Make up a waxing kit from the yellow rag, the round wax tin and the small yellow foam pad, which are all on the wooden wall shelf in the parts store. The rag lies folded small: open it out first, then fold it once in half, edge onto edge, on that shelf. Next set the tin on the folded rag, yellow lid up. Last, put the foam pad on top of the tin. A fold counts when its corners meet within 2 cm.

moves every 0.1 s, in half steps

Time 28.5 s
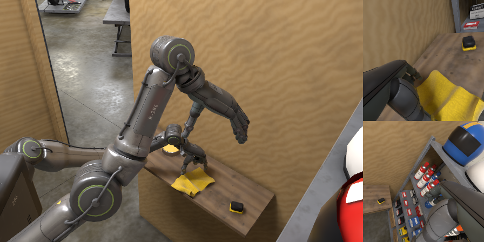C535 R527605396500600500599500510114t518487647i525624648m505625649r485625645l467623622e461615353 L531747500500600491407496465073t518506648i518383650m507448589r488452579l474454571e433736502

L492556494
L494548494498500504500
L496540495
L492536494
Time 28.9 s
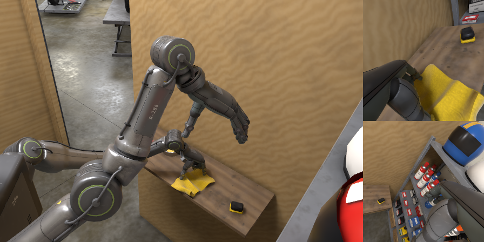C535 R527605396500600500599500510114t518487647i525624648m505625649r485625645l467623622e461615353 L530756499496599489407493465073t518506648i518383650m507448589r488452579l474454571e432740500

L476526481
L457514461
L435510440t500497501i500503501
L420508425t500492501i500510502m500500496r500499497l501500498
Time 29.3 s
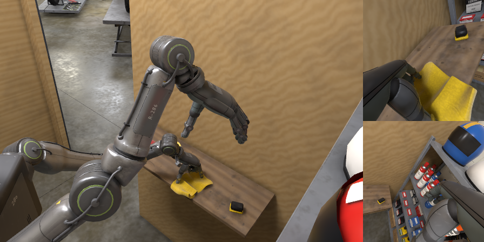C535 R527605396500600500599500510114t518487647i525624648m505625649r485625645l467623622e461615353 L524758494499600490407495465074t518504649i517377648m507448588r488452578l474454571e428745498

L410506418t501491501i501514503r500500496l501499497
L408506418t500487502i501518504m500500496
L415506425t500489501i501516503m500500496r500500497l501499497
L429508437t500497500i501510502m500500496r500500497l501499497
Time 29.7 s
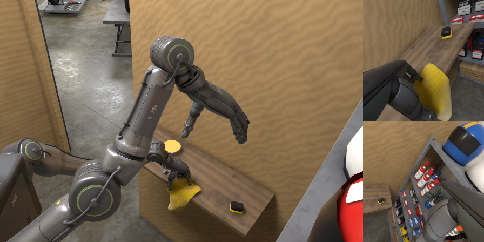C535 R527605396500600500599500510114t518487647i525624648m505625649r485625645l467623622e461615353 L512757482500600491407497464054t518490650i517389651m507448582r488452574l475452567e421753495

L452508458t500515498i501495499m500500505r500500502l500501503
L476508481i501491498r500499504l501502504
L506508510501502510500t500511498i502494498l500502503
L531506535504502509500r500500503l500500502
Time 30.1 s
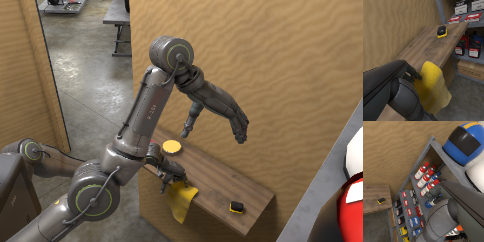C535 R527605396500600500599500510114t518487647i525624648m505625649r485625645l467623622e461615354 L508758480498600491407495465072t518506648i518383649m507448588r489451577l475454570e419756492

L554506561509502509500
L567508582510500510500i500497499
L573506592510500507500
L575508597508500506500
